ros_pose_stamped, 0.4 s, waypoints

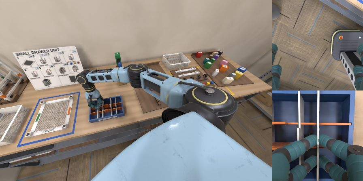R 511 -46 833, -26 15 -96, 46 89 1, 0, tips 18 -6 131, 19 7 130, -19 7 131, -19 -6 130. L 378 427 1142, 0 0 -100, 0 -100 0, 112, tips 19 66 131, 19 -66 131, -19 -66 131, -19 66 131. Base. Head -41 53. Camera 110 -48 1401, 45 -40 -80, -66 -75 0
right_pose: {position: {x: 0.5105, y: -0.0456, z: 0.8332}, orientation: {x: -0.235, y: -0.960, z: -0.041, w: 0.144}}
right_gripper: {position: 0.0000}
right_thumb: {thumb_x: 0.0182, thumb_y: -0.0057, thumb_z: 0.1307}
right_index: {index_x: 0.0186, index_y: 0.0073, index_z: 0.1300}
right_middle: {middle_x: -0.0186, middle_y: 0.0066, middle_z: 0.1306}
right_ring: {ring_x: -0.0186, ring_y: -0.0064, ring_z: 0.1303}
left_pose: {position: {x: 0.3778, y: 0.4268, z: 1.1419}, orientation: {x: 1.000, y: 0.000, z: -0.001, w: 0.001}}
left_gripper: {position: 0.1117}
left_thumb: {thumb_x: 0.0186, thumb_y: 0.0661, thumb_z: 0.1311}
left_index: {index_x: 0.0186, index_y: -0.0661, index_z: 0.1310}
left_middle: {middle_x: -0.0186, middle_y: -0.0661, middle_z: 0.1310}
left_ring: {ring_x: -0.0186, ring_y: 0.0661, ring_z: 0.1310}
base: {forward: 0.0000, left: 0.0000, turn_left: 0.000}
head: {pan: -0.724, tilt: 0.921}

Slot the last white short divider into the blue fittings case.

right_pose: {position: {x: 0.5122, y: -0.0465, z: 0.8237}, orientation: {x: -0.235, y: -0.961, z: -0.041, w: 0.143}}
right_thumb: {thumb_x: 0.0175, thumb_y: 0.0105, thumb_z: 0.1224}
right_index: {index_x: 0.0196, index_y: -0.0182, index_z: 0.1145}
right_middle: {middle_x: -0.0176, middle_y: -0.0183, middle_z: 0.1147}
right_ring: {ring_x: -0.0176, ring_y: 0.0170, ring_z: 0.1159}
left_pose: {position: {x: 0.3775, y: 0.4269, z: 1.1419}, orientation: {x: 1.000, y: 0.000, z: 0.000, w: 0.000}}
base: {forward: -0.0002, left: 0.0000, turn_left: 0.000}
head: {pan: -0.721, tilt: 0.920}
